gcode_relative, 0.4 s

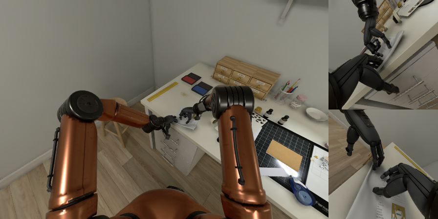R 565 -135 13, -17 16 -97, 70 72 -1, 18, tips 13 18 105, 13 61 106, 5 36 61, -8 34 54. L 526 -57 2, 12 -19 -98, -75 63 -21, 77, tips 13 4 104, 18 -85 104, 3 -85 105, -11 -84 102. Camera 59 -2 670, 67 -1 -74, -2 -100 0

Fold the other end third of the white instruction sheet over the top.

T1 G91 G1 X0.0 Y-0.4 Z8.8 A0.0 B0.0 C0.0 S18.4
T1 M100 (thumb) 0.1 -3.5 0.1
T1 M100 (index) -0.1 3.2 0.3
T1 M100 (ring) 0.0 0.2 1.6
T2 G91 G1 X0.0 Y0.0 Z0.0 A0.0 B0.0 C0.0 S70.7
T2 M100 (index) 0.0 1.8 0.1
T2 M100 (middle) 0.1 1.9 0.5
